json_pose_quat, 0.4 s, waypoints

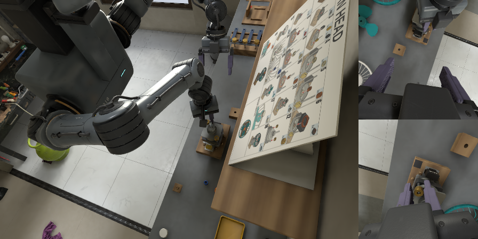R 416 38 104, 0 0 -100, 87 49 0, 25. L 414 191 218, 9 -50 -86, -98 -17 0, 94. Base. Camera 631 -364 907, -34 40 -85, 91 36 -20
{"right": {"position": [0.416, 0.038, 0.104], "rotation": [0.001, -0.506, -0.863, 0.000], "gripper": 0.025}, "left": {"position": [0.414, 0.191, 0.218], "rotation": [0.167, 0.739, -0.621, 0.200], "gripper": 0.094}, "base": [0.000, 0.000, 0.000]}

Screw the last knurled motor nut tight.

{"right": {"position": [0.415, 0.033, 0.104], "rotation": [0.001, -0.065, -0.998, 0.001]}}
